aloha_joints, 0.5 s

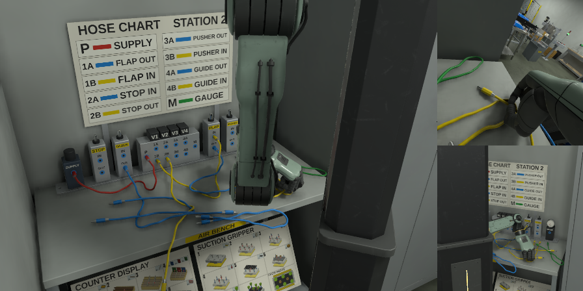R joints 75 6 86 -37 -97 108, 64 -451 6, -1 -14 -99, -100 6 0, 0, tips 22 47 129, 25 64 131, 8 54 75, -14 52 67. Torso joints 761. Base. Camera -57 642 733, 28 -84 -46, -95 -32 0
[1.309, 0.104, 1.508, -0.653, -1.689, 1.888, 0.00, 0.022, 0.047, 0.129, 0.025, 0.064, 0.131, 0.008, 0.054, 0.075, -0.014, 0.052, 0.067, 0.761, 0.000, 0.000, 0.000]

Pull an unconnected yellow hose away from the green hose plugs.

[1.309, 0.106, 1.501, -0.653, -1.685, 1.891, 0.30, 0.021, 0.019, 0.134, 0.020, 0.094, 0.134, 0.007, 0.052, 0.089, -0.013, 0.048, 0.080, 0.761, 0.000, 0.000, 0.000]
